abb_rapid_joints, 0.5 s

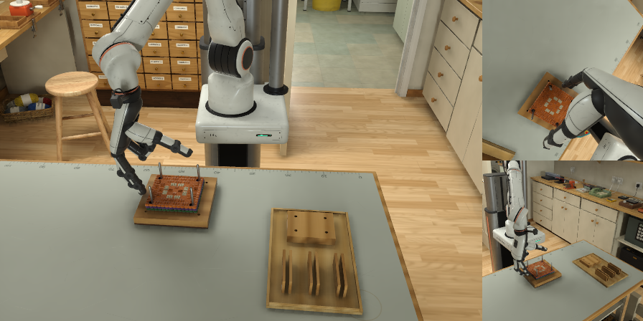R joints 28 13 107 -14 74 42, 521 -157 107, 5 69 -73, -6 -72 -69, 136, tips 22 -16 175, 34 148 177, 9 162 176, -15 57 94, -30 56 84. Torso joints 455. Base. Camera 1461 36 772, -83 0 -56, 0 100 1
MoveAbsJ [28.4,13.2,106.8,-14.3,74.3,42.5], vmax, fine, tool0;
g_MoveTo 136.3;
Set_thumb [21.8,-15.6,175.0];
Set_index [33.9,148.4,177.1];
Set_middle [9.0,162.4,175.8];
Set_ring [-14.5,56.8,93.6];
Set_little [-30.3,55.7,84.1];
Set_torso [455.0];
Set_base [0.0,0.0,0.0];

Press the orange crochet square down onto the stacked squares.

MoveAbsJ [28.3,12.4,106.8,-13.6,75.4,41.5], vmax, fine, tool0;
Set_thumb [21.9,-15.6,175.0];
Set_index [33.8,148.5,177.3];
Set_middle [8.8,150.4,177.3];
Set_ring [-14.5,56.8,93.7];
Set_little [-30.2,55.7,84.2];
Set_base [0.0,-0.2,0.0];
